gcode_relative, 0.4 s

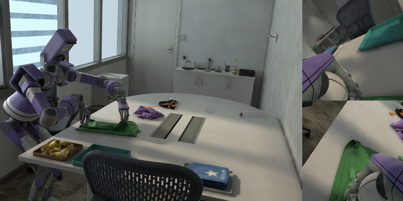R 337 37 34, -3 -15 -99, 21 97 -15, 0, tips 13 40 125, 21 49 125, 3 52 125, -12 47 122. L 628 72 100, 15 -19 -97, -60 76 -24, 0, tips 14 -42 125, 24 -48 125, 5 -50 127, -12 -47 122. Base. Camera 1363 -1793 782, -27 93 -26, 95 29 6

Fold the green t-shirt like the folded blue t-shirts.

T1 G91 G1 X0.1 Y-1.3 Z1.2
T2 G91 G1 X5.9 Y-57.0 Z5.6 A-1.2 B-1.1 C-1.3 S0.0
